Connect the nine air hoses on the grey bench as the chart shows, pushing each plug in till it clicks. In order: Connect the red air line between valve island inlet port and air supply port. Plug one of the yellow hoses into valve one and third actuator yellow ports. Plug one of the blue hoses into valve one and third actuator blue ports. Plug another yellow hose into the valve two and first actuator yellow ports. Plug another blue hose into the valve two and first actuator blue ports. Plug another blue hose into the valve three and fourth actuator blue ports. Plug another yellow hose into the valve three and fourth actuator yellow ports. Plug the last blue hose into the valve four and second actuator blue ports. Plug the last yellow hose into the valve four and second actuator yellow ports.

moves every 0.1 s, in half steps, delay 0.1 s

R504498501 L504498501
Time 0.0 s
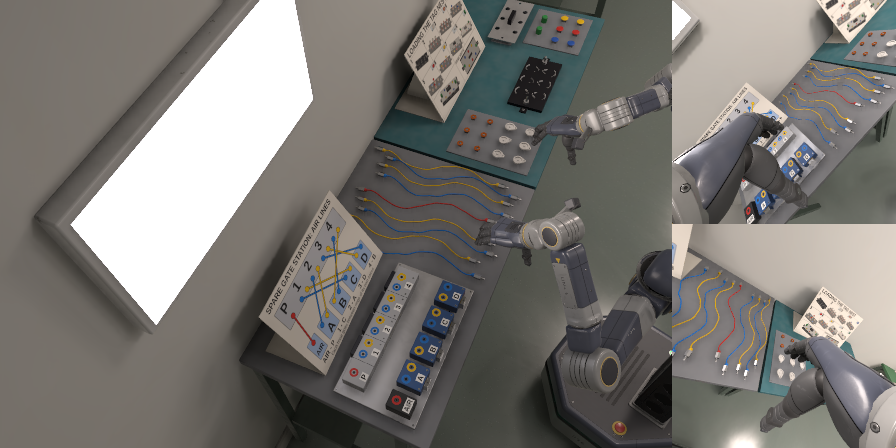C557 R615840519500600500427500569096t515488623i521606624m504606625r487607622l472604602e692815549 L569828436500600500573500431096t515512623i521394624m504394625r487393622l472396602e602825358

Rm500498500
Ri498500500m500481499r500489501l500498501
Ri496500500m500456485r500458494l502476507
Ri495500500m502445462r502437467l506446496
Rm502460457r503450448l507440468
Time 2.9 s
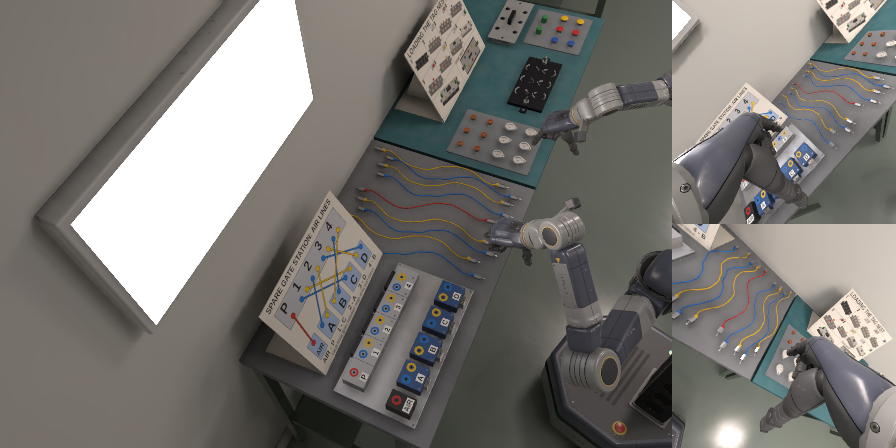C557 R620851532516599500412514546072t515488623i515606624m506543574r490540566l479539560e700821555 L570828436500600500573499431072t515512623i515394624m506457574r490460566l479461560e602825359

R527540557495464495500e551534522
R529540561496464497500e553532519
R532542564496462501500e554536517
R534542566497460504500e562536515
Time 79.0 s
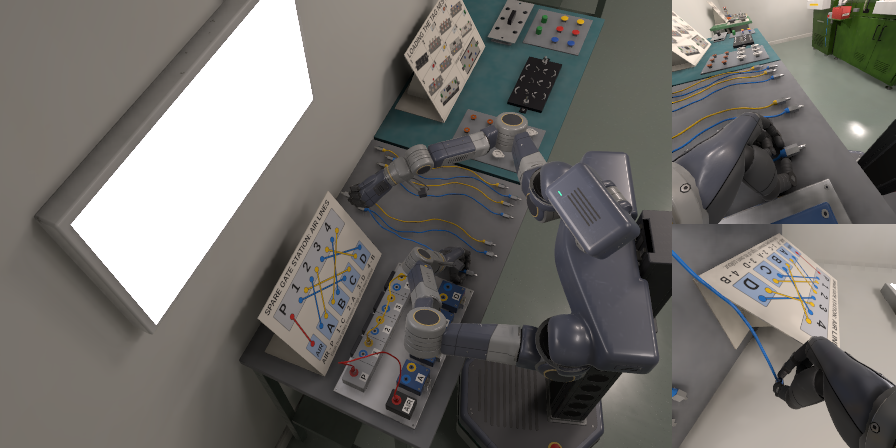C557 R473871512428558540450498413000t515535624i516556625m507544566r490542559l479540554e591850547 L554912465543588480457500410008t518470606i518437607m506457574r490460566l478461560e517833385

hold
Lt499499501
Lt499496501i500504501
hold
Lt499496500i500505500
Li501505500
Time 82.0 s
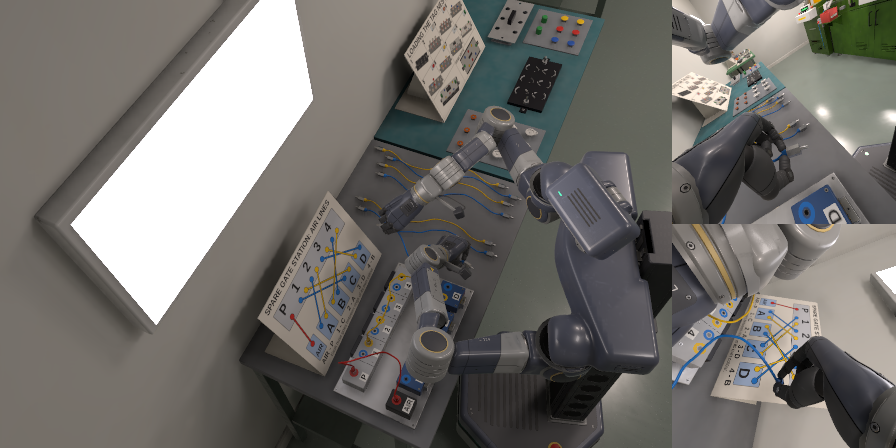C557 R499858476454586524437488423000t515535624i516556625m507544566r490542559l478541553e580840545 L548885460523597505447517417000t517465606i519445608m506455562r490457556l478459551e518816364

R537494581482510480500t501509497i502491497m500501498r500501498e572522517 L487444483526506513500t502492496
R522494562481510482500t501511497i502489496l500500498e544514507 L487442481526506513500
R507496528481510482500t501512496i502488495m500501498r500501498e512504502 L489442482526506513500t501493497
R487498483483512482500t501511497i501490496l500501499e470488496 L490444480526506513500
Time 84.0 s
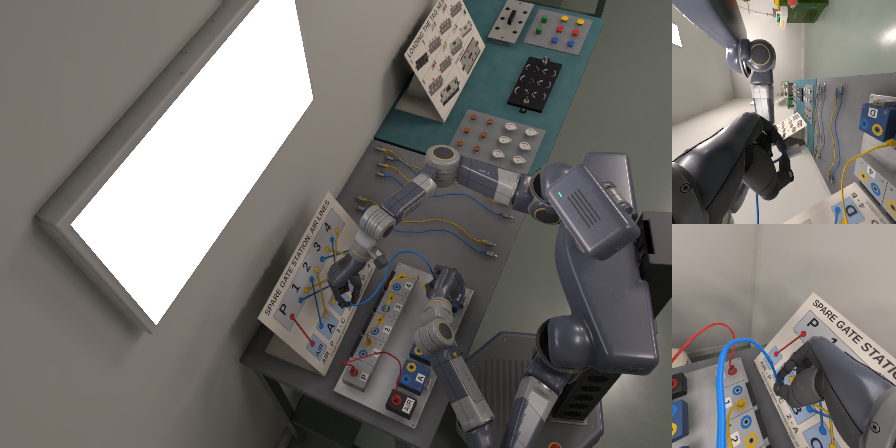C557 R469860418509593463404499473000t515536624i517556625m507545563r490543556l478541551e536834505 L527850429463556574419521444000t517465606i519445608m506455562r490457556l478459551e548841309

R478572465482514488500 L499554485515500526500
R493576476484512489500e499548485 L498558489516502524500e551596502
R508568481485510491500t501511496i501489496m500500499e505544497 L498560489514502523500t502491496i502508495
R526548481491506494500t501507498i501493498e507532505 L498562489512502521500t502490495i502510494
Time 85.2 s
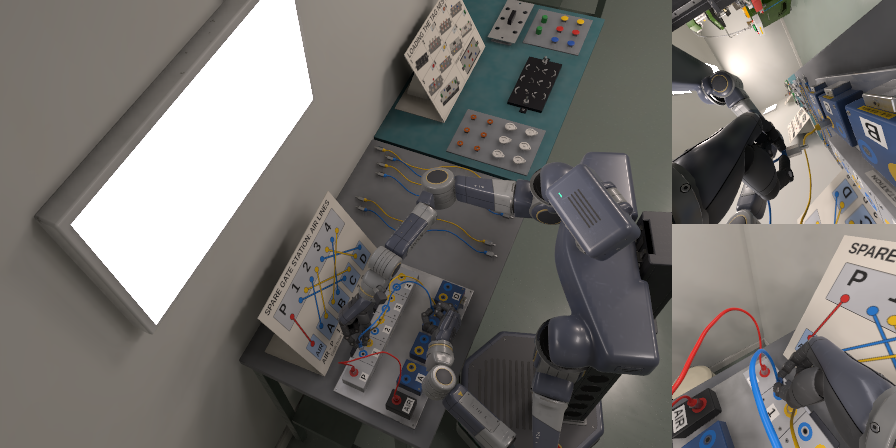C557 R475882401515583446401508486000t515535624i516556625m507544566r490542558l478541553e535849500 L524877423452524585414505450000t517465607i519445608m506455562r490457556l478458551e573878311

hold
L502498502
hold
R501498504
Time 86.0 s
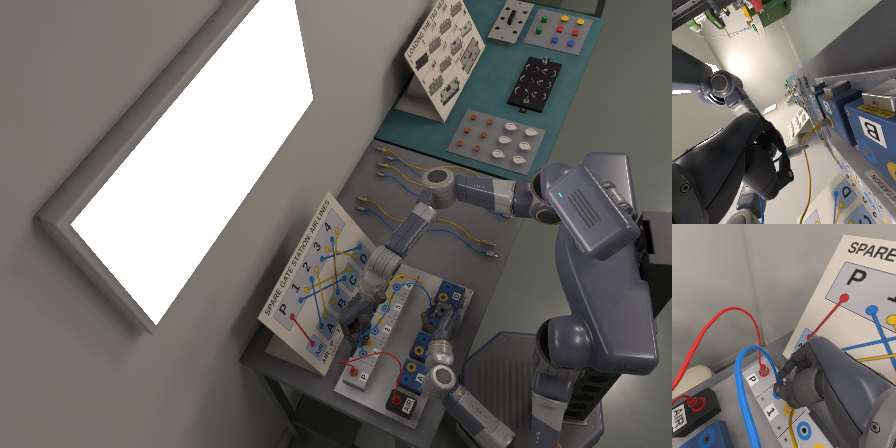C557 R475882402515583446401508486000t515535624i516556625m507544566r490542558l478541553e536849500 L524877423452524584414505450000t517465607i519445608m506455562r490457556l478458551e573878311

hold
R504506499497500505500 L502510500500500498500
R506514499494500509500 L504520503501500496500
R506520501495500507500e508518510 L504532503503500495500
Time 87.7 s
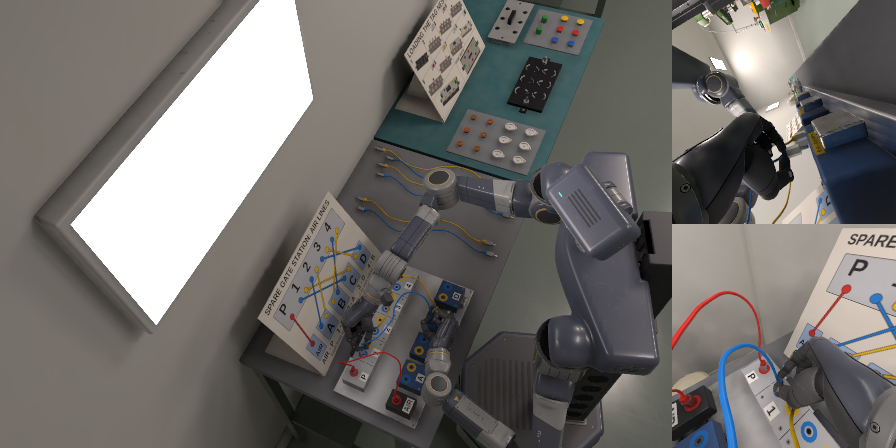C557 R476888401510581442401502486000t515535624i516556625m507544566r490542558l478541553e538854503 L524889424454525585414512450000t517465607i519445608m506455562r490457556l478458551e577883314

hold
hold
R504500501 L502502500
R504502499 L502506498498500498500
R502506498 L502508498
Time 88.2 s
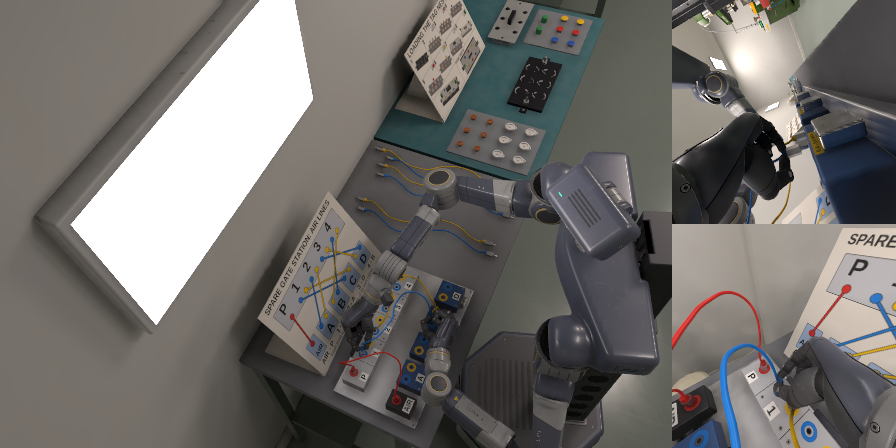C557 R476888401510581442401502486000t515535624i516556625m507544566r490542558l478541553e538854503 L524889423454525585414512450000t517465607i519445608m506455562r490457556l478458551e577883314

R502510500 L500510500
R504516503 L500512500
R503522505 L500514500
R503524505t500508498i501492498 L498516500t502491496i502509495
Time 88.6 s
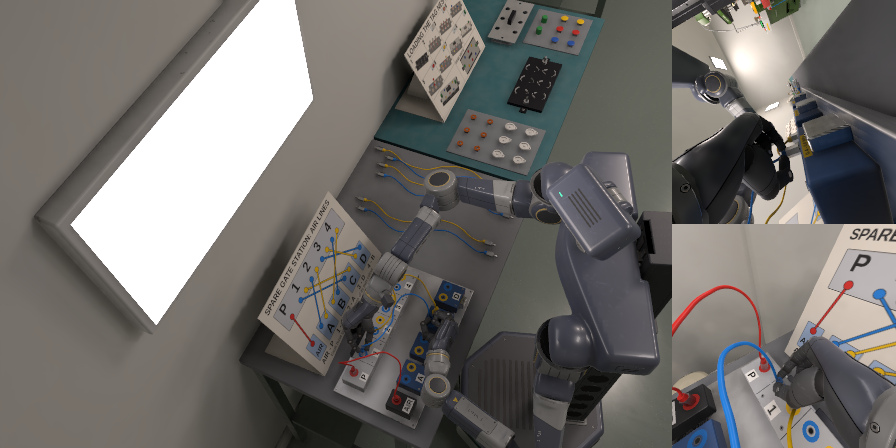C557 R476890401509581442401501485000t516535624i516556625m507544566r490542558l478541553e538855502 L524891423454526585414513450000t516465607i519445608m506455562r490457556l478458551e577884315

R501524504502500498500t500509497i501491497m500501499r500500499l501500499 L496516499t503490495i502510494
Rt500511497i501490497m500501498r500501498 Lt503488494i502511493
R502518500t500512497i502489496l500500498 Lt504487493i503513492
Rt500513496i502488495 Lt504486492i502514491
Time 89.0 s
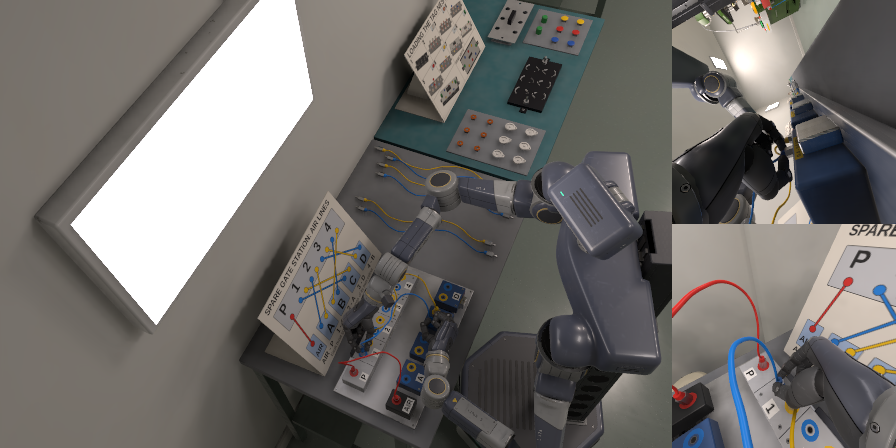C557 R476891401509581442401501485000t517535624i516556625m507545564r490543557l479541552e539856502 L524892423454526585414513450000t516463606i521444609m506455562r490457556l478458551e577884315

Rt500514496i502487495m500500499 Li501515490
hold
Rl500501500
Rr499500499
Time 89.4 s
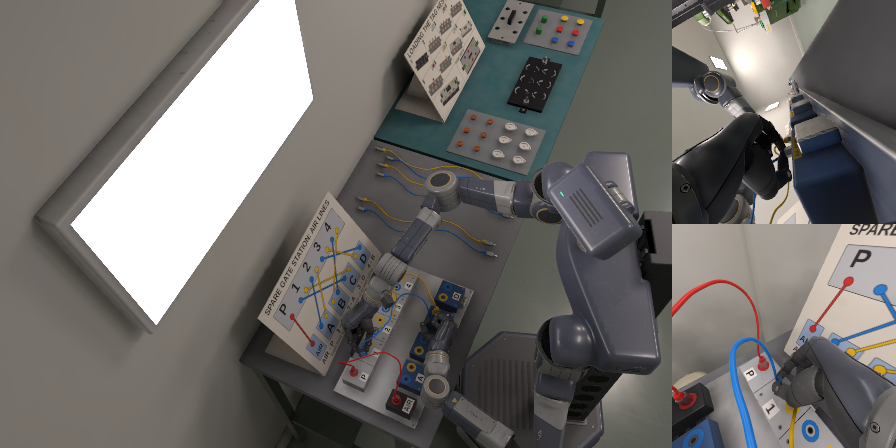C557 R476892401509581442401501485000t517535624i517556625m507545563r490543557l478541551e539857502 L523893423454526585414513450000t515463606i519444608m506455562r490457556l478458551e577884315

hold
hold
R504520501 L498506498
R506526501 L501506496
R506530501 L499508496
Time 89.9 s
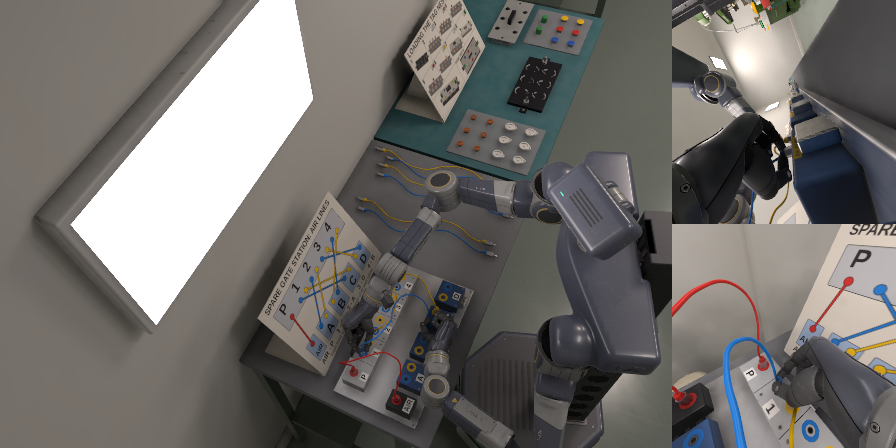C557 R476892401509581442401501485000t518535624i517556625m507545563r489543556l478542551e539857502 L523893423454526585414513450000t515463606i519444608m506455562r490457556l478458551e577884315

R508532502
L496512497
R504522501 L496514497
R502516498 L496516497
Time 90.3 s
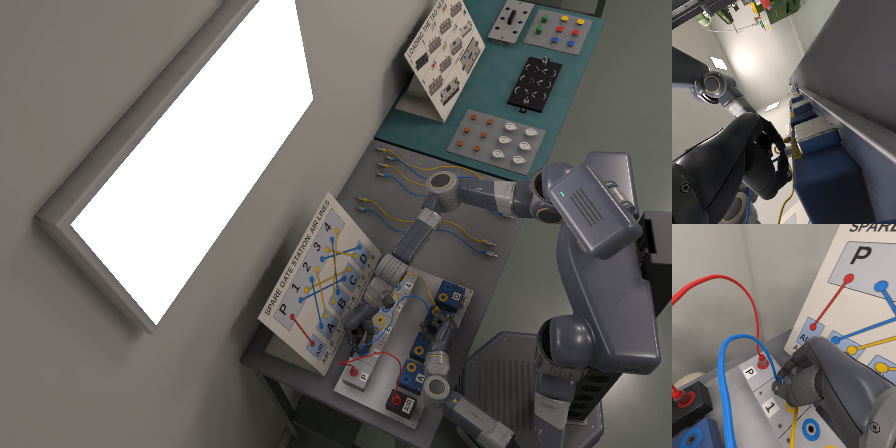C557 R476893401509580441401500486000t518535624i517556625m507545563r489543556l478542551e539858503 L523893423454526585414513450000t515463606i518444608m506455562r490457556l478458551e578884315

R500508498 L497516495
R500504498 L497516495
R500498498 L498512498
R502498498 L502504502
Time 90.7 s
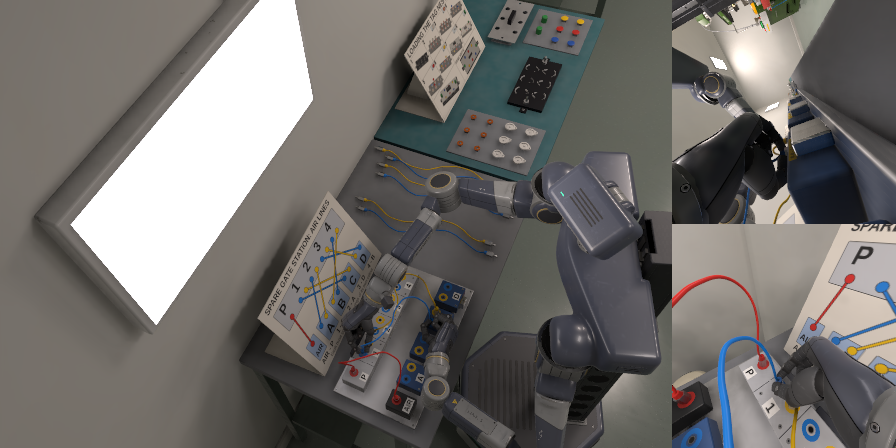C557 R476893401510581442401501485000t517535625i517555625m507545563r489543556l478542551e538857502 L523894422454526585414513450000t514463606i518444609m506455562r490457556l478458551e578884315

R504496499 L505498505
Rt500513496i502489496 L505496505
R504494501t500511496i502490496 L505492503500500502500
Rt499510497i501491497 Lt503490495i502511494
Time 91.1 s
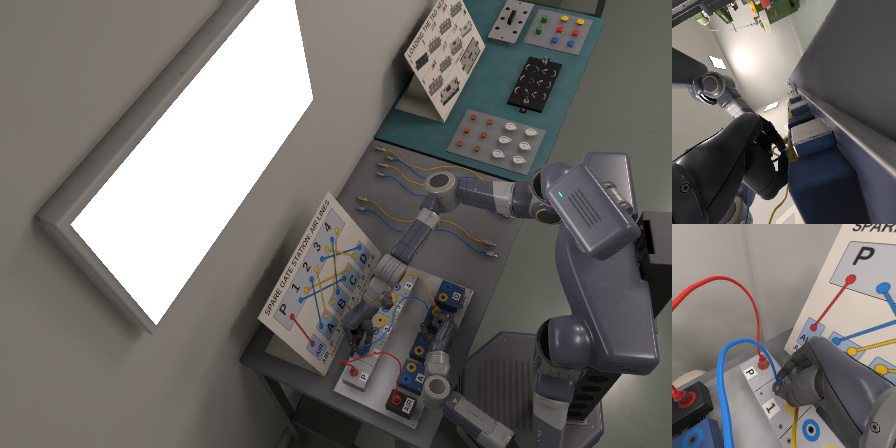C557 R476892401510581443401502485000t516535625i516556625m507545563r489543556l478542551e538857502 L524893423454526585415513450000t516464606i519445608m506455562r490457556l478458551e578884315

Rt500509497i501492497 Lt502491495i502509495
Rt500510497i501491497 Lt502489494i502510494
R502496500t501511496i502489496 Lt502488493i501512493
Rt501512496 Lt502487493
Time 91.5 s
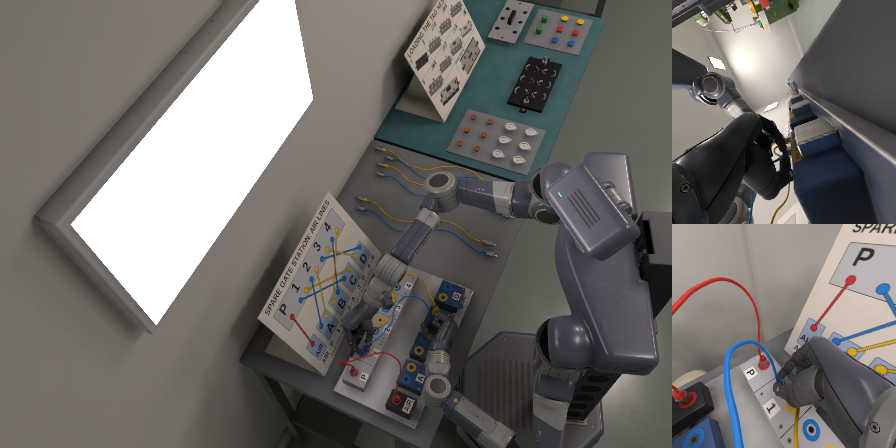C557 R476892401510581443401502485000t515535624i516556625m507545563r489543556l478542551e538857502 L524893423454526585414512450000t517465607i520445608m506455562r490457556l478458551e578884315

Rt501508498i501493498m500500502r500500502l501499501 Lt501491495i501507495m500501503r499501502l501501502
Rt501500499i500502499m500497504r500499504l501498505 Lt501499498i500498499m500502507r500502506l500501503
Rt500495500i499507500m499499509r501497507 Lt500504501i499492500m500501509r500504507l501502507
Rt500495500i499508500r501498507 Lt500505501i499491500m500500506r500502507l500501504
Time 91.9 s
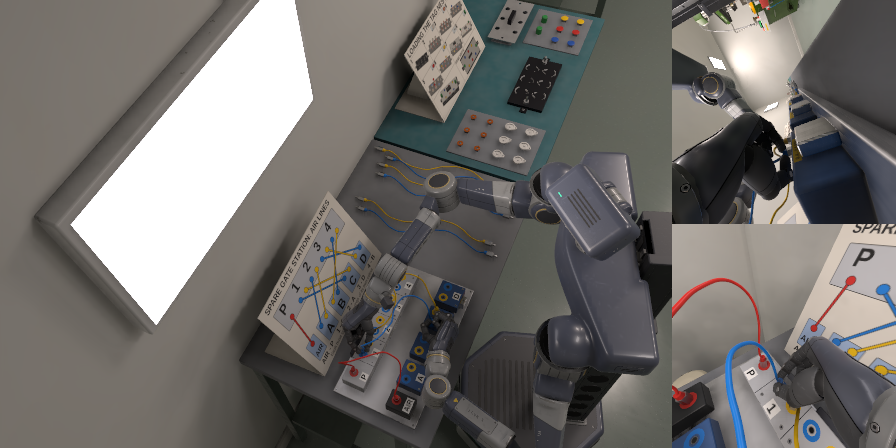C557 R476892401510581443401502485001t515535624i516556625m507544565r489542558l478541553e538856502 L524893423454526585414512450000t518465607i519445607m506456565r490458558l478459553e578884315

Rt500495500m500501505l500500502 Lt499505501i499492500
Rt500498500m500500502r500500502l500500502 Lt500502499i500497500m500500502r500499503l500500502
Rm500500502r500500502 Lt500500499m500500502
Rl500500502 Lm500500503r500500501
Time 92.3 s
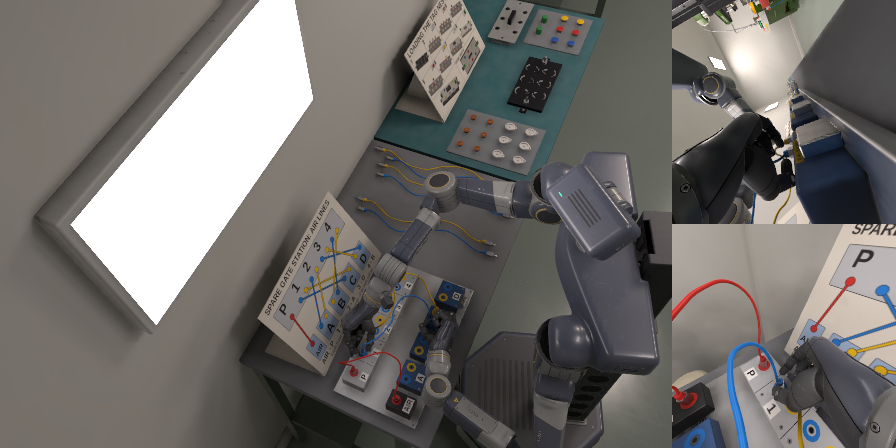C557 R476892401510581443401502485010t515529624i515564625m506544573r490540565l478540557e538856502 L524893423454526585414512450009t517470607i518436607m506457572r490460565l478460558e578884315

Li500501500
Ri500499500l501499502 Ll501501501
R503494505l501499501e499492504 L505498497
R502488511 L508496489
R498476518 L514490480498500500500
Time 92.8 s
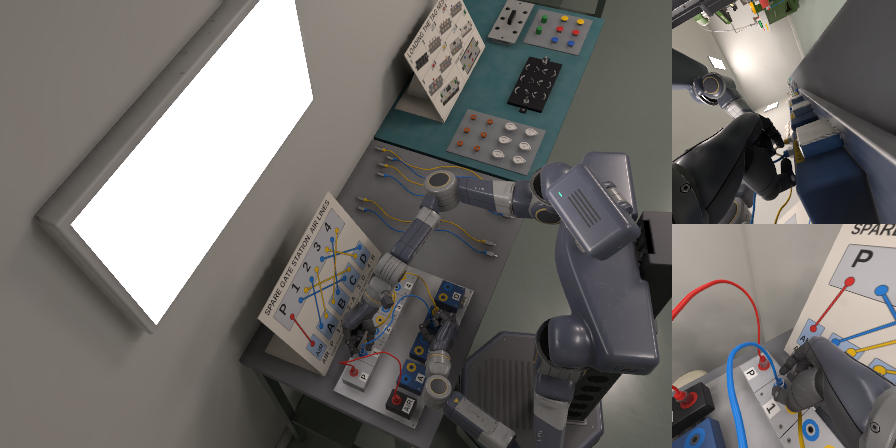C557 R476891401510581443401502486010t515529624i515564625m506544574r490540566l479539560e538856502 L524892422454526585414512450009t518470606i518436607m507457575r490460566l479461559e578884315

R498462522502498502500 L517480477496500497500
R492444529505496505500 L519462477493498493500e508476479
R489430536511494508500 L516444483490498488500e491464474
R484420540516490513500 L508426491485498483500
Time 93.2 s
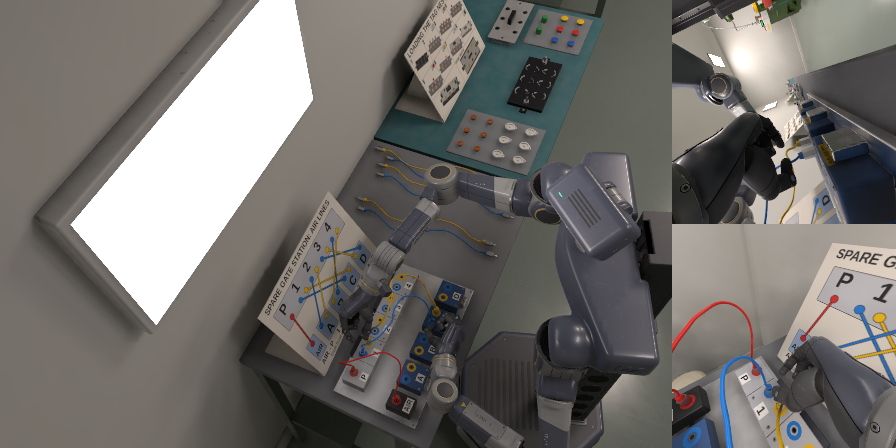C557 R475884406509582444401500484009t515529624i515563625m506544574r490540566l479539560e538852505 L527888418454530584415513449009t518470606i518436607m507457575r490460566l479461559e582880311

R482416541519488518500e496442509 L502414502482498478500
R488424549522486521500e504440521 L496410509481500474500
R500440559524486523500 L492408511481500472500
R516462575524486525500 L491410515482500470500
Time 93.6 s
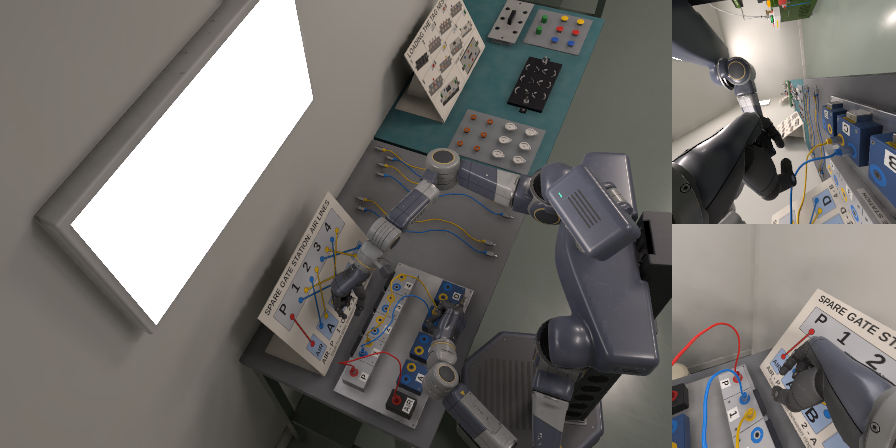C557 R471867415502590457404491475009t515529624i515563625m506544574r490540566l479539560e538839509 L527872417460548578418520446009t518470606i518436607m507457575r490460566l479461559e569864304

R528476585523486527500 L492418521482502470500
R538494595524486525500e552492574 L498436532484504470500
R545502599525486526500e564496576 L505452546484504470500
R547506599525486526500e573504574 L512474564484504470500
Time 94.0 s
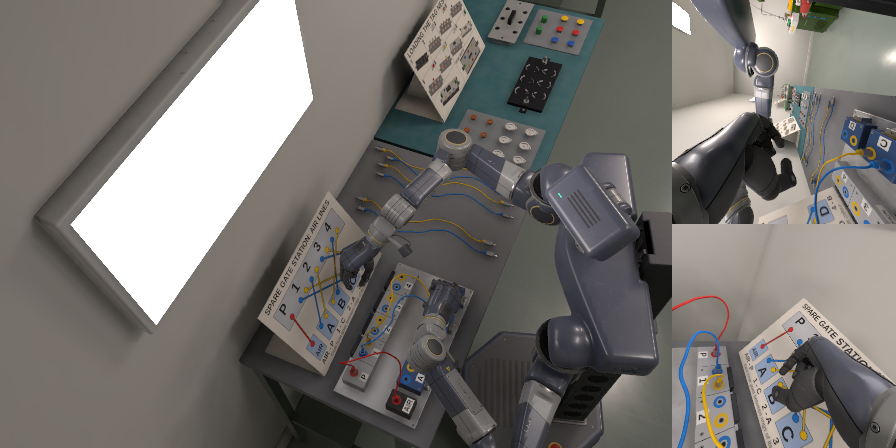C557 R476862437486596475411477461009t515529624i515563625m506544574r490540566l479539560e547836522 L526854422476568569424531443009t518470606i518437607m507457575r490460566l479461559e552843306

R547508599524486523500e578508567 L519490577482504470500
R547508599524486521500e585510562 L525500587481504472500
R547506599526488522500e591508555 L531504590481504472500
R547504599526488522500e600506551 L534502593479504473500
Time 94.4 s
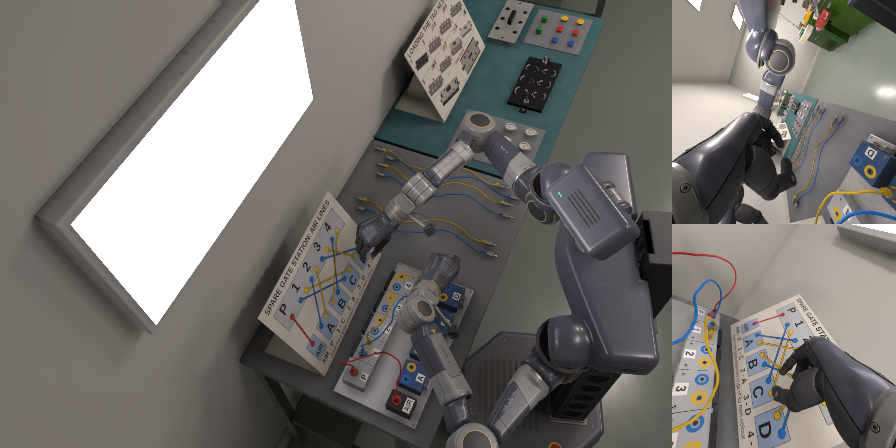C557 R484863456472595489419470449009t515529624i515563625m506544574r490540566l479539560e565837538 L530853436493580560429538441009t518470606i518437607m507457575r490460566l479461559e536830320

R548502597525488519500e602508541 L536500593478504475500
R548500595525490517500e605510533 L540500594478502477500
R546498595525490517500e607508524 L543498592475502481500
R542502594525490515500 L541506588473500482500
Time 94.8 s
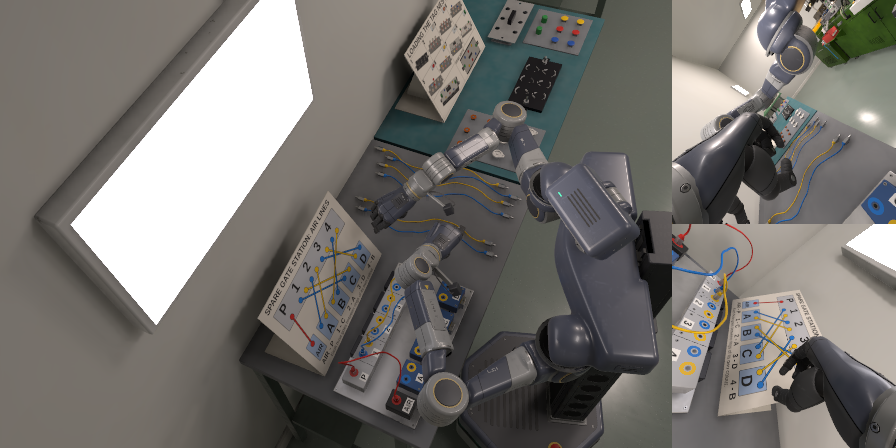C557 R495863481456589506430470435009t515529624i515563625m506544574r490540566l479539560e588839548 L540853459513589543436541435009t518470606i518436607m507457575r490460566l479461559e523820342

R535506591526490513500 L541518580473498484500
R520514586526490513500 L537536569472498486500
R503528578526490513500e550526496 L535552558470496488500
R483542572526490511500e524528495 L533564549469494490500
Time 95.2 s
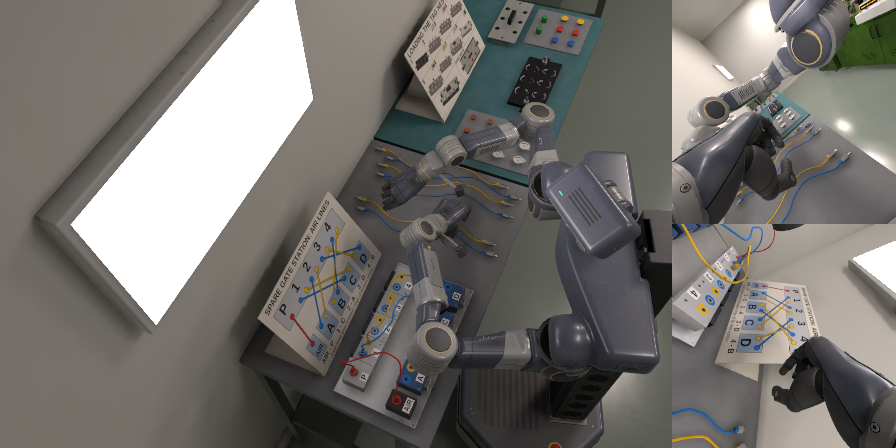C557 R500866502445582518438475425009t515529624i515563625m506544574r490540566l479539560e608844549 L548859476523594523441533426009t518470606i518436607m507457575r490460566l479461559e519813367

R468550569527490509500 L532572545469492490500
R462556568526490511500 L530576543467490491500
R460558565526490511500 L530578543467490491500
R460560565524488511500 L530578545469490492500
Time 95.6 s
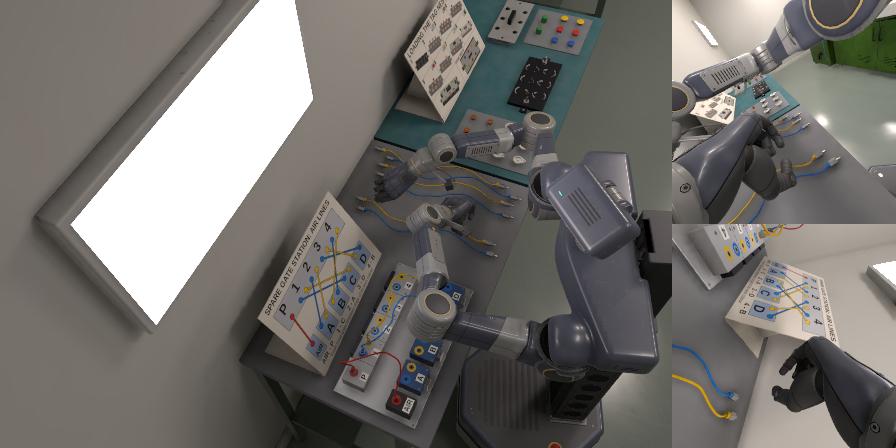C557 R494875516438574527445484418009t515529624i515563625m506544574r490540566l479539560e611852548 L554873484530595503447519417009t518470606i518436607m507457575r490460566l479461559e520815387

R461558563524488513500 L526580542469490490500
R466560556522490513500e483548484 L522578533474492489500
R472558547518492510500 L515574526482494490500
R481548533513494507500 L509560516489496494500
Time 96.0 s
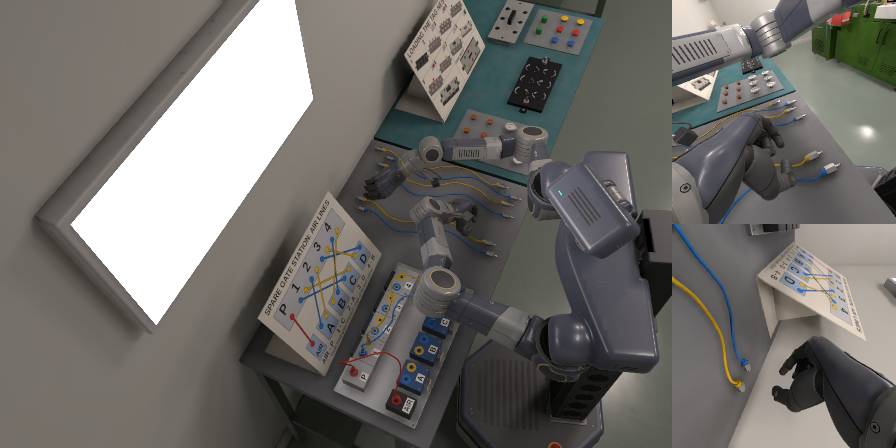C557 R484890532429562534454495412009t515529624i515563625m506544574r490540566l479539560e608863545 L560893494539590482454503411009t518470606i518436607m507457575r490460566l479461559e525824405

R491536516509496506500 L506544509495498497500
R496522507 L504528503498498498500
R502510502 L504514499500500500500
R502504498
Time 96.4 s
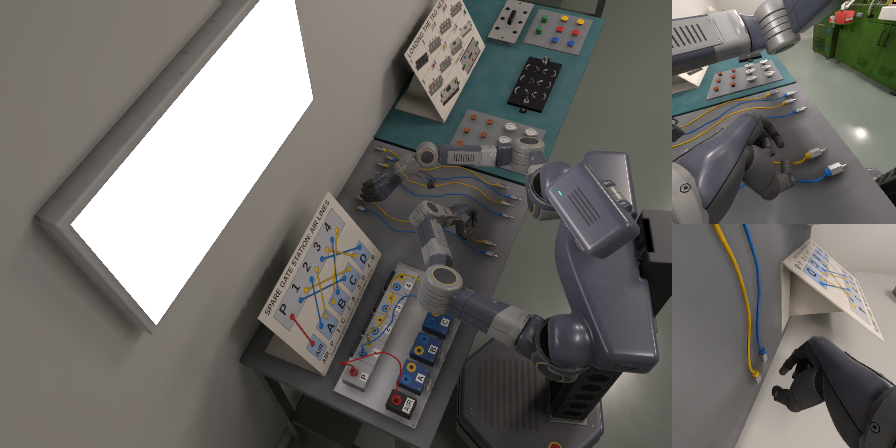C557 R481898536426557535456498410009t515529624i515563625m506544574r490540566l479539560e606870541 L561902496542588479456500410009t518470606i518436607m507457575r490460566l479461559e528832411

hold
L500498498
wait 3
R501496494 L501498496
L501498494
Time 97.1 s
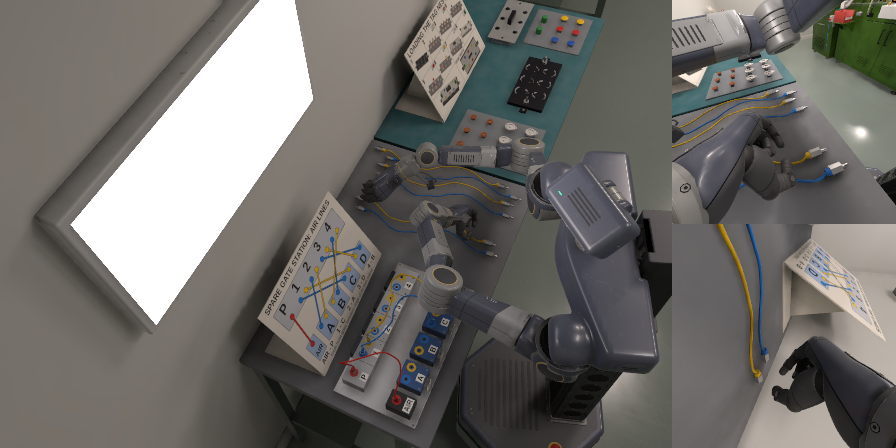C557 R481898536426557535456498410009t515529624i515563625m506544574r490540566l479539560e606871541 L561902496542588479455500411009t518470606i518436607m507457575r490460566l479461559e528832412

hold
hold
hold
R503516496
